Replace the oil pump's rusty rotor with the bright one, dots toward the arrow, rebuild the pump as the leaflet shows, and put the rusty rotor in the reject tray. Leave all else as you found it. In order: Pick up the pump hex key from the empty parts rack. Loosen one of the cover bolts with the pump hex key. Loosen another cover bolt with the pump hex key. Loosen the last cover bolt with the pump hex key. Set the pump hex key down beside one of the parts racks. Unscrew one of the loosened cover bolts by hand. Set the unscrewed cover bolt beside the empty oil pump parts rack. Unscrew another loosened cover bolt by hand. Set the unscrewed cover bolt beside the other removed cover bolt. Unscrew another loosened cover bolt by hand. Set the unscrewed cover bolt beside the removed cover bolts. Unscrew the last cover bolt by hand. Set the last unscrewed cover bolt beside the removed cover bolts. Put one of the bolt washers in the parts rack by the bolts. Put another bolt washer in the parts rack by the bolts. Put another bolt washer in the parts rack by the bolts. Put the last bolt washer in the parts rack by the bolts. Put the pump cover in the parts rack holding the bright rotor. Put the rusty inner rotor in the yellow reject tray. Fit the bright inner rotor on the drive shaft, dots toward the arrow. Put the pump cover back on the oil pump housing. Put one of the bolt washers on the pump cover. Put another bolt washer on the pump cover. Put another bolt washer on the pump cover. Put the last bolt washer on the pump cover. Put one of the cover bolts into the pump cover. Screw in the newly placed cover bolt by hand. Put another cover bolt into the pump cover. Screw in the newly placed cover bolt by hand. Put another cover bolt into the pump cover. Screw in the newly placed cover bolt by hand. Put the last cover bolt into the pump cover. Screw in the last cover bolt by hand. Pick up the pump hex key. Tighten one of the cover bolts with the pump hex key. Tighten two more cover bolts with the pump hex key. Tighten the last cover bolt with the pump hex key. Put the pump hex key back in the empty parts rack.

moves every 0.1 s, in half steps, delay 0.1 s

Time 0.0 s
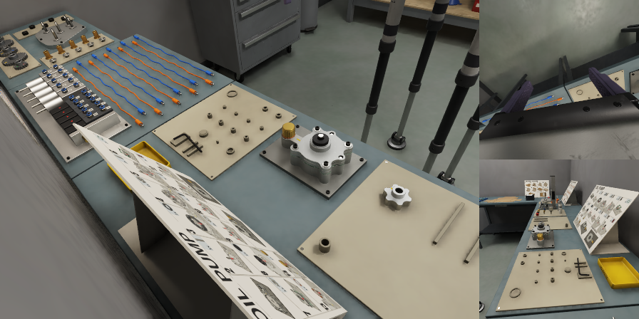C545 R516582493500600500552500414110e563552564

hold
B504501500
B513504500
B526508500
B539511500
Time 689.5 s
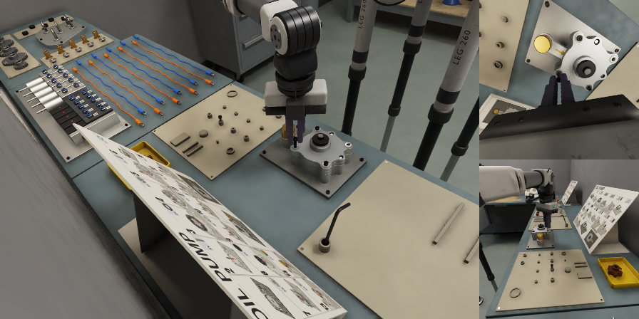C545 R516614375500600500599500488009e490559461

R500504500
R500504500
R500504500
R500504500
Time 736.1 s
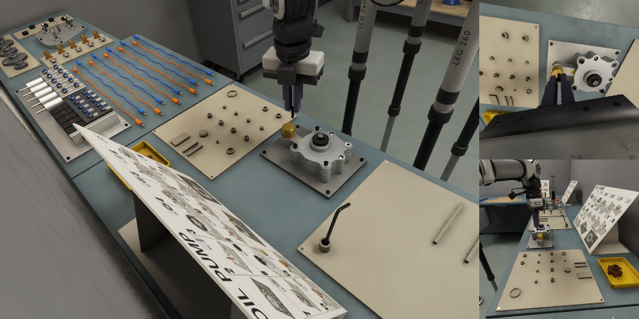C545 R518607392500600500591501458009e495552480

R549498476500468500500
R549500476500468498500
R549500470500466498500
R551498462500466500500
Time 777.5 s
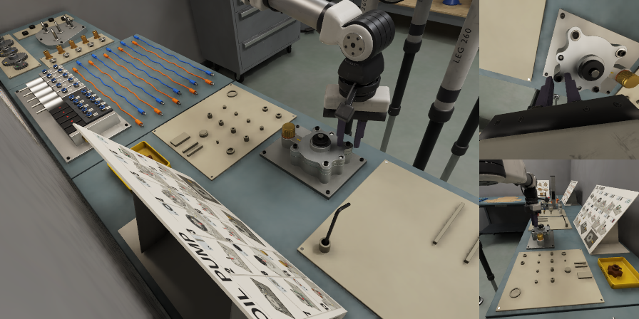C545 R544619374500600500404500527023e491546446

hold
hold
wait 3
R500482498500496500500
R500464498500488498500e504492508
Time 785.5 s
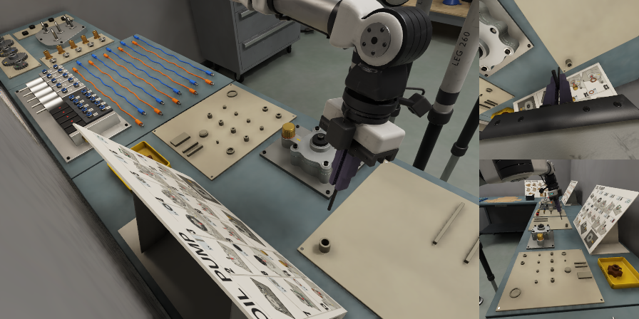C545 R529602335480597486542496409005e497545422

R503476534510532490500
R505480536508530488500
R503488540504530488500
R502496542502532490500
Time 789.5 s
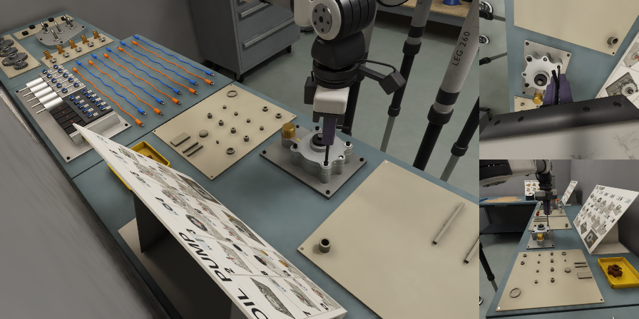C545 R530602360500600500468500405005e492547443

hold
R500502500
R500502500
R500504500
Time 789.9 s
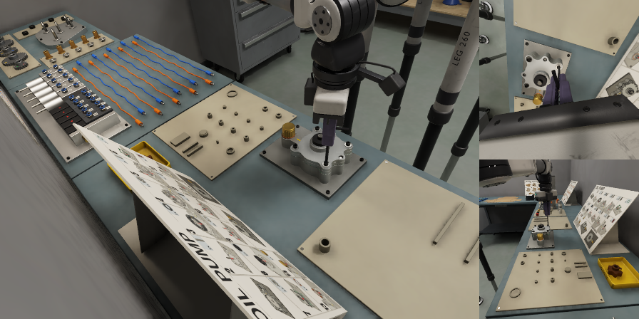C545 R530603360500600500468500405005e492547443

hold
R500504498
R500500500
hold
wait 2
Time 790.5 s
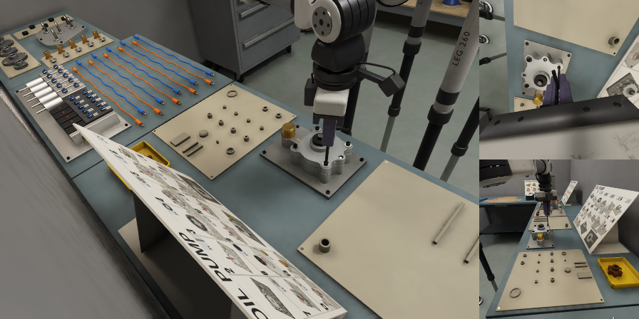C545 R530603360500600500468500405005e492547443

hold
hold
R500502500
R500504500
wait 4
R502504498
hold
hold
R500504500
hold
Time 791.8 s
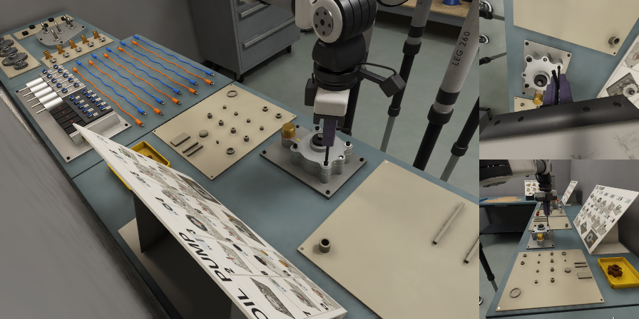C545 R530603360499600500468500405005e492547442

hold
R498504500
hold
hold
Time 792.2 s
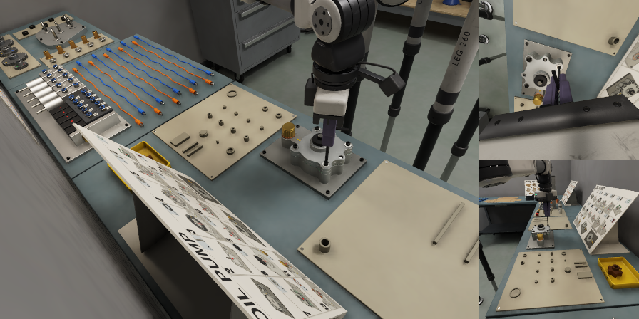C545 R530603360500600500468500405005e492547443

hold
hold
hold
R500504500
hold
R500504498
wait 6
R500504500
hold
hold
R500504502
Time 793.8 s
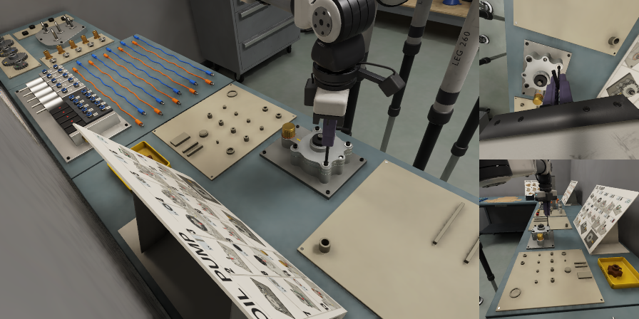C545 R530603360500600500468500405005e492547443

hold
R500504500
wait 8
R500500500
R500498500
R500496498
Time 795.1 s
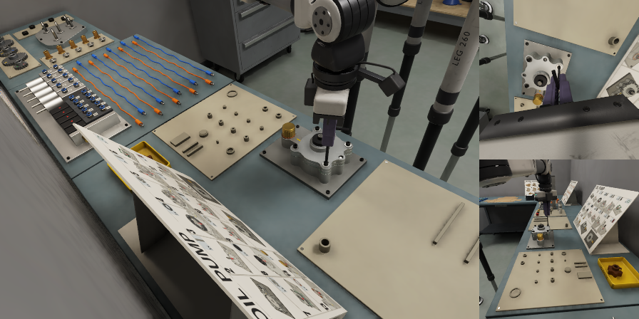C545 R530603360500600500468500405005e492547443

R500494500498500500500
hold
hold
hold
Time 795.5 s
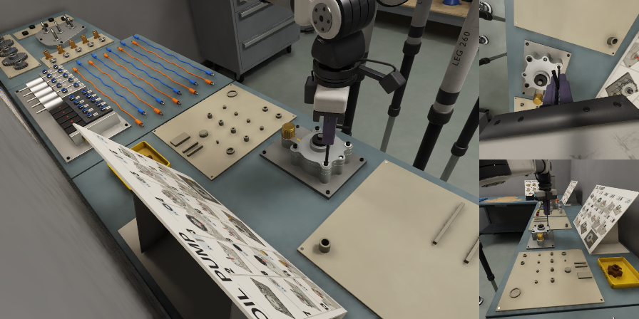C545 R530602360500600499468499405005e492547443

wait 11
R498500500
hold
hold
hold
hold
hold
hold
R500502500
R500504500
R502506500
hold
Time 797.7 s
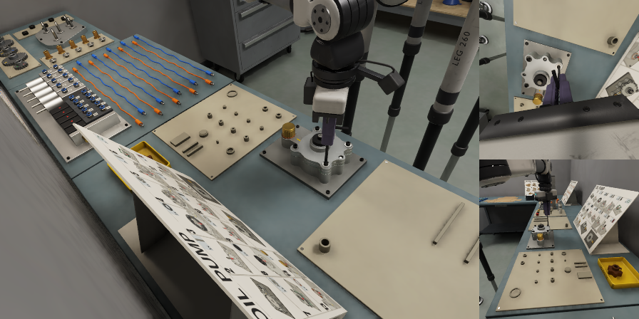C545 R529603360500600499468499405005e492547443

R500504498
R498504498
hold
R500500500500500500500
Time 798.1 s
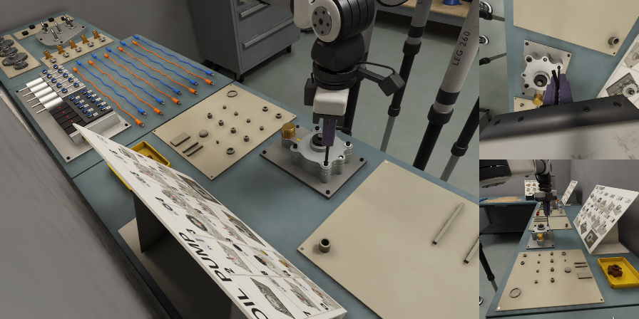C545 R530603360500600500468500405005e492547443

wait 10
R500502500
R500504500
hold
R500506500500504500500
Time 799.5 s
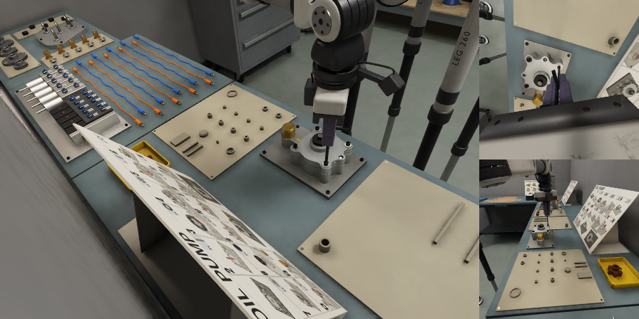C545 R530603360500600500468500405005e492547443

R500504500500510500500
R500504500500514500500
R500504500500516500500
R500504500500516500500
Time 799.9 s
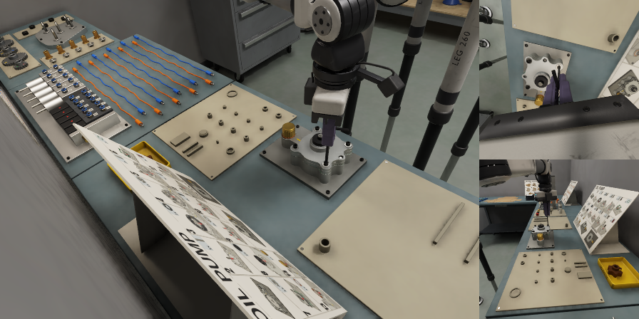C545 R530603360500600500462499407005e492547443

R500504500500516500500
R500504500500518500500
R500504500500518500500
R500504500500516500500
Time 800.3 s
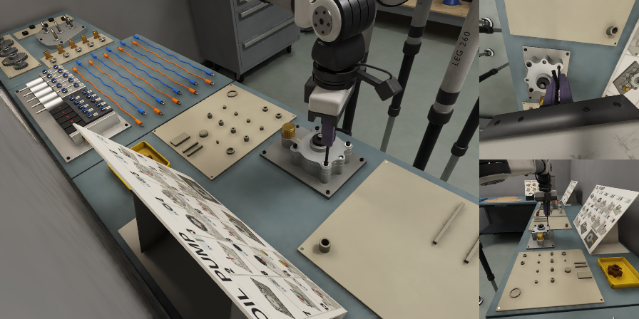C545 R530603360500600500451499413005e492546443

R500504500500516500500
R500504500500518500500
R500504500500518500500
R500504500500516500500
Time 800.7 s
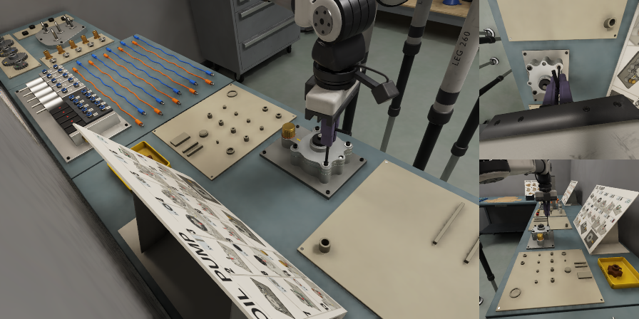C545 R530603360499600500441499420005e492545443

R500504500500516500500
R500504500500516500500
R500504500500516500500
R498504500500518498500
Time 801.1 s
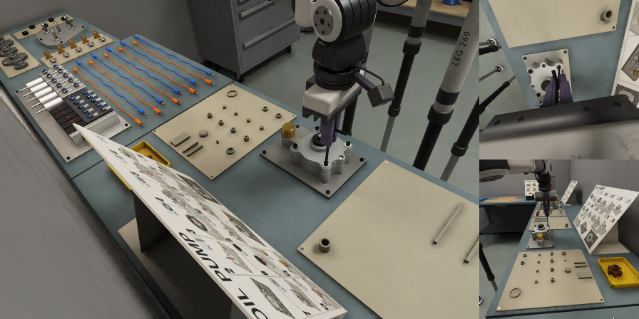C545 R530603360499600500432499427005e492544443

R498504500500518498500
R500506500500516500500
R500504500500516502500
R500504500500516500500
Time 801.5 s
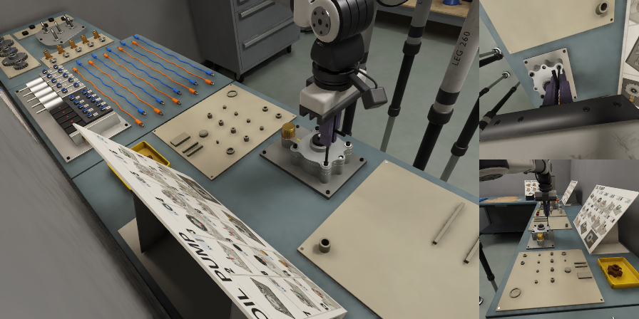C545 R530603360500600500423500436005e493543443

R500504500500516500500
R500504500500516500500
R500502500500516500500
R500498500500494500500
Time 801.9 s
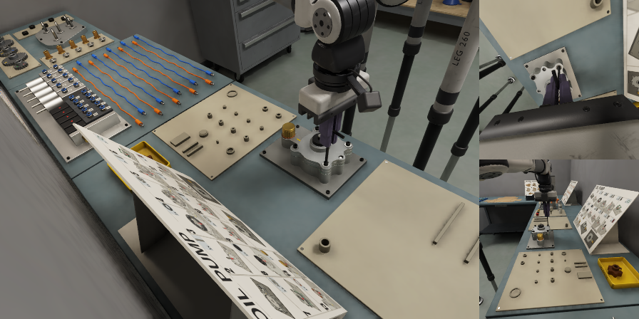C545 R530604360500600500416500446005e493542443

hold
hold
hold
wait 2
R500504500
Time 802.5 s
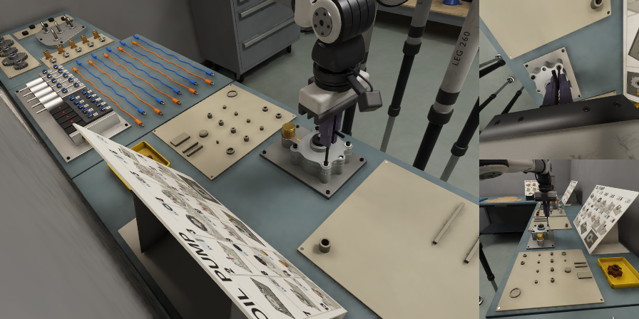C545 R530604360500600500417500444005e493542443

hold
R500506500
hold
hold
hold
R500504500
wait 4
R500506500
hold
R500508500
hold
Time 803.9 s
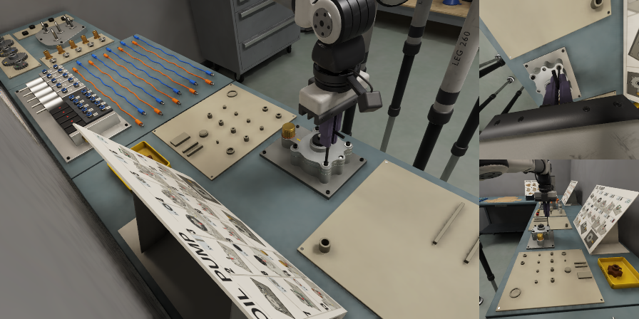C545 R530604361500600500417499444005e493543443

R500508500500508500500
R500508500500522500500
R500508500500532500500
R500508500500536500500
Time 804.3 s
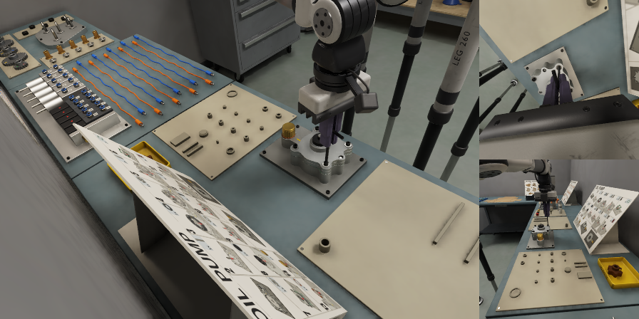C545 R530604361499600500412499453005e493542443

R498510500500536498500
R498508500500536498500
R500508502500536500500
R500510502500536500500
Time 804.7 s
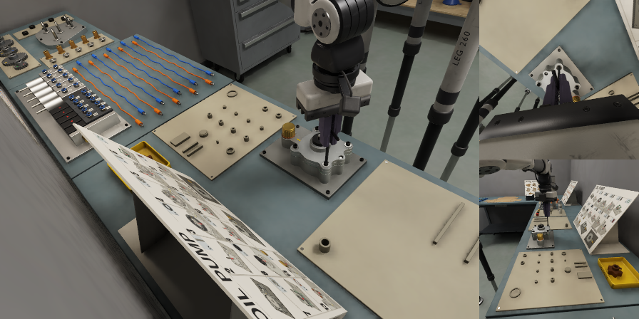C545 R530604361500600500403500478005e493540444

R500510500502536500500
R500508500502536500500
R500508500502536500500
R500508502500536500500
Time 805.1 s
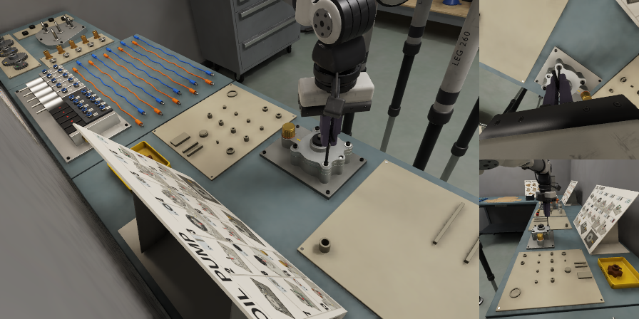C545 R530604360500600500400500504005e494538443

R500510502500536500500
R500508502500536500500
R498508500502536498500
R498510500502536498500
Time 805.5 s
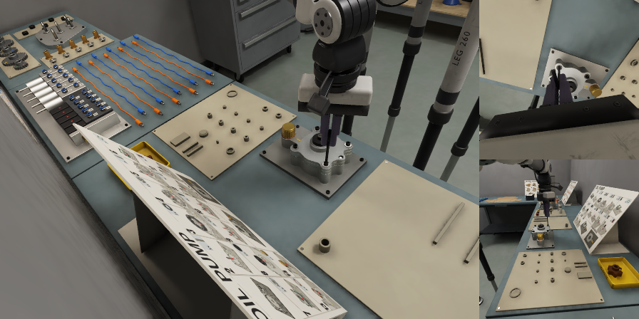C545 R530604361500600500404500530005e495536443

R500510500502536500500
R500508502500536502500
R500508502500536500500
R500510502500536500500
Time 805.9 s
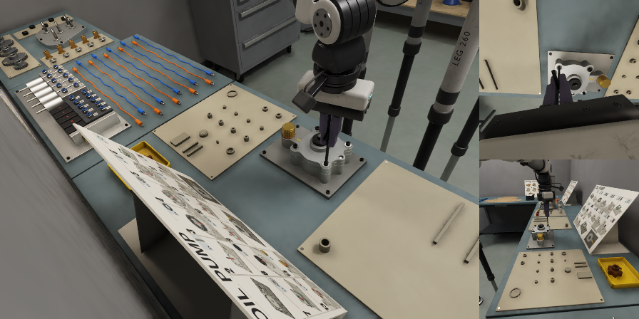C545 R530604361500600500416500553005e496533443

R500510500502536500500
R500508500502536500500
R498508500502536498500
R498510502500536498500
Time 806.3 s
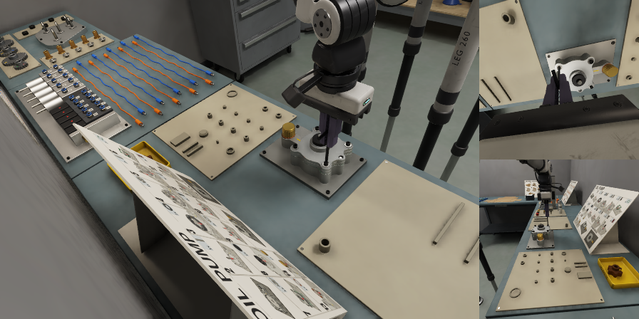C545 R530604361500600500432500574005e497531443

R500508502500538500500
R500508502500538500500
R500510500502536500500
R500510500502536500500
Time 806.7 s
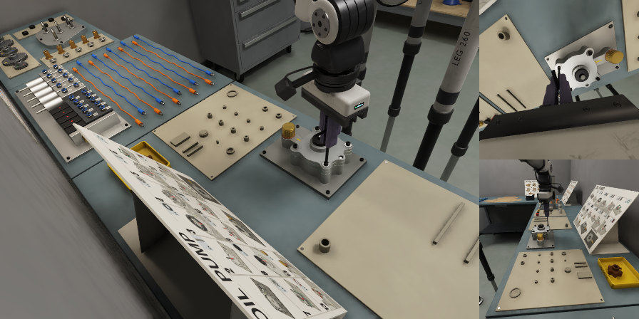C545 R530604361500600500454500589005e497528443

R500508502500532500500
R500508502500522500500
R500510500502514500500
R500510500502512500500
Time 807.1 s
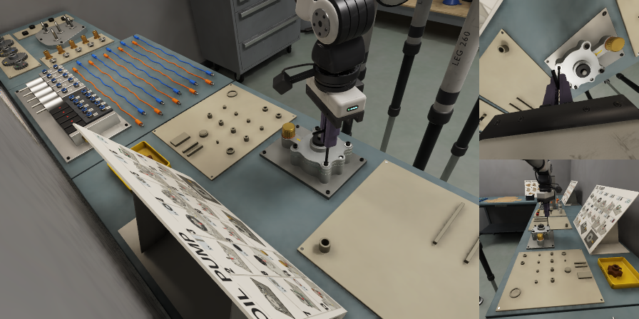C545 R530604361500600500472500596005e499526443

R500508502500514498500
R500508502500514498500
R500510502500514500500
R500510502500512500500
